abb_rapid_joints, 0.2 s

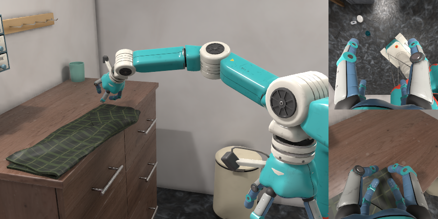R joints 50 108 -57 59 73 -59 -160, 363 -909 855, 8 -72 -69, -75 40 -52, 33, tips 0 -23 123, 23 0 123, 0 23 123, -23 0 123. L joints 114 26 -64 87 -75 101 -2, 418 -27 887, 0 0 -100, 0 -100 0, 126, tips 0 73 123, 73 0 123, 0 -73 123, -73 0 123. Torso joints 213. Camera 807 260 1249, -48 -80 -35, -86 51 0
T_ROB_R: MoveAbsJ [50.3,107.9,-57.3,59.0,72.5,-58.9,-159.6], vmax, fine, tool0;
T_ROB_R: g_MoveTo 32.5;
T_ROB_R: Set_thumb [0.0,-22.9,122.9];
T_ROB_R: Set_index [22.6,0.0,123.0];
T_ROB_R: Set_middle [0.0,23.0,123.2];
T_ROB_R: Set_ring [-22.9,0.0,122.9];
T_ROB_L: MoveAbsJ [114.0,25.8,-63.9,86.7,-75.2,101.4,-1.9], vmax, fine, tool0;
T_ROB_L: g_MoveTo 126.1;
T_ROB_L: Set_thumb [0.0,72.7,123.1];
T_ROB_L: Set_index [72.8,0.0,123.1];
T_ROB_L: Set_middle [0.0,-72.8,123.1];
T_ROB_L: Set_ring [-72.8,0.0,123.1];
Set_torso [213.4];

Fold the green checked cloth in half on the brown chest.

T_ROB_R: MoveAbsJ [49.6,107.4,-57.7,58.8,72.6,-58.0,-159.0], vmax, fine, tool0;
T_ROB_R: g_MoveTo 33.0;
T_ROB_R: Set_thumb [0.0,-22.7,123.1];
T_ROB_R: Set_index [22.7,0.0,123.3];
T_ROB_R: Set_middle [0.0,23.4,123.3];
T_ROB_R: Set_ring [-23.3,0.0,123.0];
T_ROB_L: MoveAbsJ [114.0,25.7,-63.9,86.6,-75.2,101.4,-1.9], vmax, fine, tool0;
